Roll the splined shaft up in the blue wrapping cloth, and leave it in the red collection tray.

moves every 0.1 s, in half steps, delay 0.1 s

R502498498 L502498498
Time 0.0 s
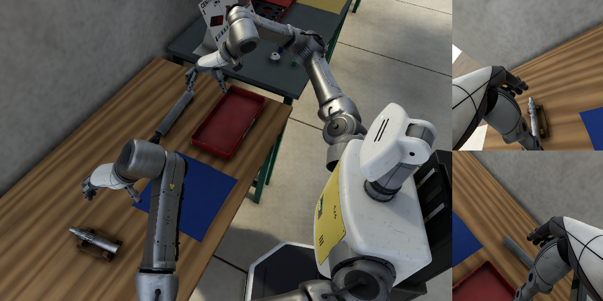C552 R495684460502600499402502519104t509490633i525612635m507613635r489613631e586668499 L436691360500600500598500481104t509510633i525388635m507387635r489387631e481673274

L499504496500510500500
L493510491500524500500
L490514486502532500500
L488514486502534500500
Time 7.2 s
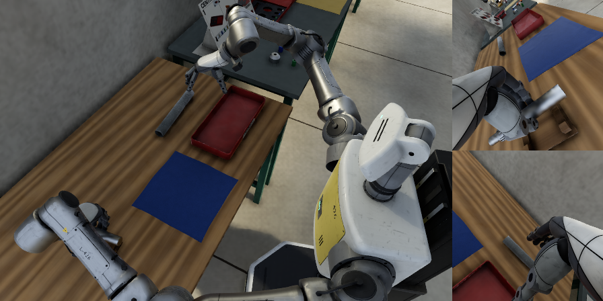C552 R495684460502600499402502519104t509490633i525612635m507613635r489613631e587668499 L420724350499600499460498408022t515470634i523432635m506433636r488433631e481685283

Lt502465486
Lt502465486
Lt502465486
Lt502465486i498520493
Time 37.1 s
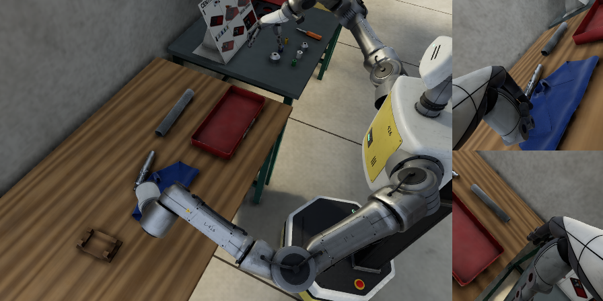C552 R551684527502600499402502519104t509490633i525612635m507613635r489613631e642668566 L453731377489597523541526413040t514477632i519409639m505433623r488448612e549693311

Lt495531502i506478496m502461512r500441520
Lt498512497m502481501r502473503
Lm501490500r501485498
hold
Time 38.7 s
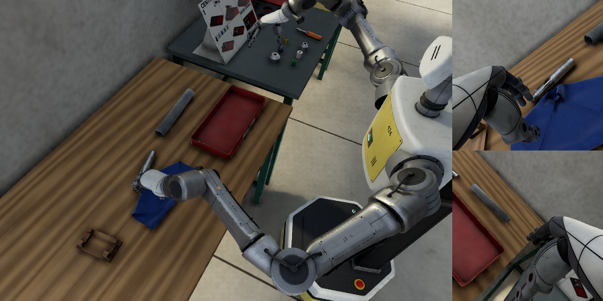C552 R551684527502600499402502519104t509490633i525612635m507613635r489613631e642668566 L453730388482598511589521461037t514477634i525423636m506425635r488424631e549697312

L499500520498464500500t501492500i500506500m500505500r500505500
L501500520498464498500t500499500m500502500r500503500
L501498522498462498500t501489497i499509497m500506498
L501498522498462498500t500499500i500502500m500501500
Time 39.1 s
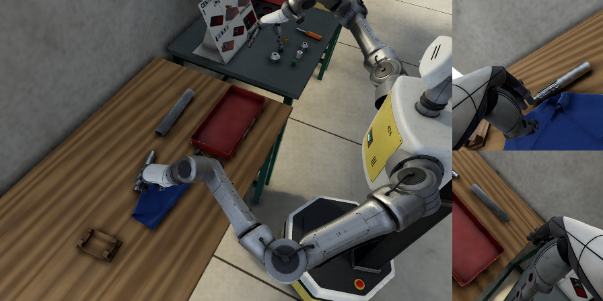C552 R551684527502600499402502519104t509490633i525612635m507613635r489613631e642668566 L452730393481598505597520487024t515470634i525430635m506430635r488429631e546701322

L501498522498464498500t500499500i500501500m500501500
L501498522498464498500t500490498i500505499m500503500
L501500520496464497500t500501501i500499500m500499500e482496562
L503500521496462497500
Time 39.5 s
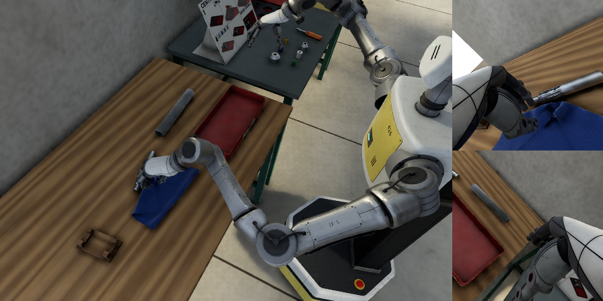C552 R551684527502600499402502519104t509490633i525612635m507613635r489613631e642668566 L452730397481598500598519511014t516463633i525435634m506433635r488429631e543702334

L503500521498466498500t499506502
L503502523498472498500
L502508525498480498500
L501516533
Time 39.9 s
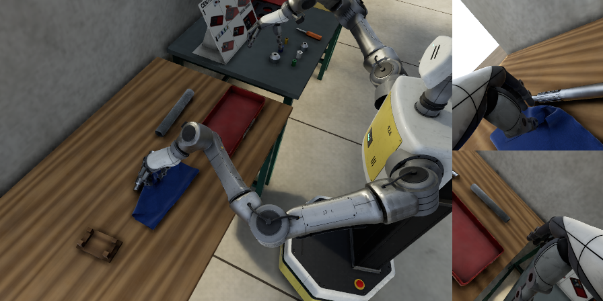C552 R551684527502600499402502519104t509490633i525612635m507613635r489613631e642668566 L452731402484598495593517533022t515468634i525431635m506430635r488429631e540702347

L500516528
L502508512
hold
hold
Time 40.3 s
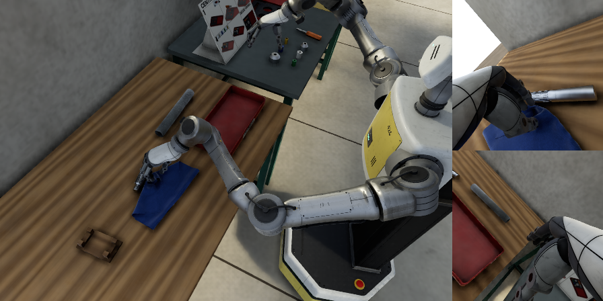C552 R551684527502600499402502519104t509490633i525612635m507613635r489613631e642668566 L452734407484599494592517535022t515468634i525431635m506430635r488430631e540703351

hold
hold
L500510500
L498520500
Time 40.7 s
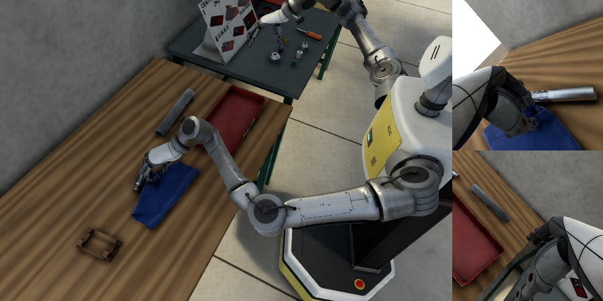C552 R551684527502600499402502519104t509490633i525612635m507613635r489613631e642668566 L452734407484599494592517535022t515468634i525431635m506430635r488430631e540703351

L498524500
L500522500
L500520500
L500516502
